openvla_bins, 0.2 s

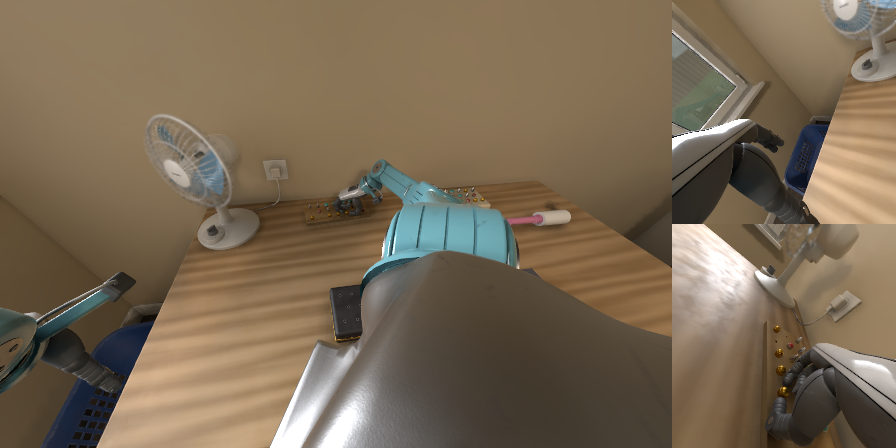R 41 -38 870, -6 73 68, -95 -24 18, 10, tips 17 29 106, 18 64 108, 7 44 74. L -335 184 298, 0 75 67, 93 25 -28, 96, tips 15 12 123, 21 -106 124, 4 -106 125. Base. Head -68 42. Camera 562, 0 -75 -67

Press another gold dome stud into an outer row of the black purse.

128 128 128 128 128 128 17 128 130 129 128 125 128 128 128 128 128 128 128 128 128 128 255 128 128 128 128 128 128 128 128 128 128 128 128 128 128
